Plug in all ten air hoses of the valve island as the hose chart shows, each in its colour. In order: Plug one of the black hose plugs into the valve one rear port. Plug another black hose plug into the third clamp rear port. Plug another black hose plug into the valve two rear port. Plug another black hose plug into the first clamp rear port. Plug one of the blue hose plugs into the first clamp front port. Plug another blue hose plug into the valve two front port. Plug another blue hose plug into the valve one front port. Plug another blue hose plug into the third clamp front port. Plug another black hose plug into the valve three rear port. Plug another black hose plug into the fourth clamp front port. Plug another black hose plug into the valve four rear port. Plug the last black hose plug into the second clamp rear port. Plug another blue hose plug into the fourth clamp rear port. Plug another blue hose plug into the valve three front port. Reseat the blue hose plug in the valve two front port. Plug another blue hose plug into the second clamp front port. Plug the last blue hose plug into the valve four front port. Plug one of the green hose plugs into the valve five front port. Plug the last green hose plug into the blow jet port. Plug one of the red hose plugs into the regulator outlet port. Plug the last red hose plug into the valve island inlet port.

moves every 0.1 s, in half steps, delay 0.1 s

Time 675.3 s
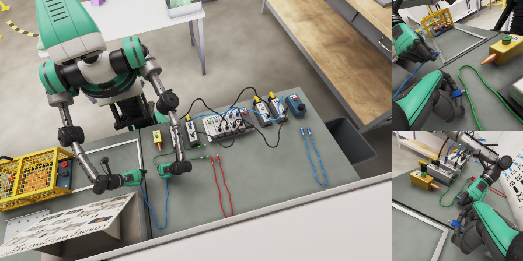C562 R400733314494597525597500524002t518534606i518558608m507544563r490543556l478541551e323692352 L435746326497596526599500513006t517468606i518438608m506457574r490460565l479460559e442687391

Li500503500
Lt500500499i500503498m500500499
Lt501493496i502508495m500500497r500500498l500500498
Lt502487493i503513492r500500497
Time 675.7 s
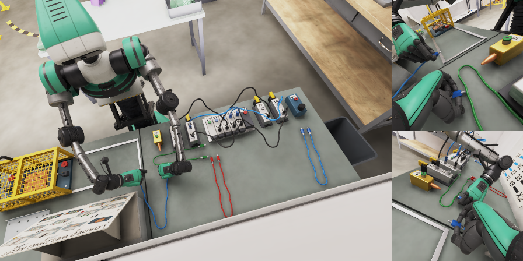C562 R400733314494597525597500524002t518534606i518558608m507544563r490543556l478541551e323692352 L435746326497596526599500513004t517468606i518441607m506457573r490460565l479460559e442687391

Lt502486492i503513492m500500497l501500497
Lt501488494i501510496m500500497r500500497
Lt501493497i499506499m500500497r500500497l501499498
Lt501494498i499505499m500500497l500500498
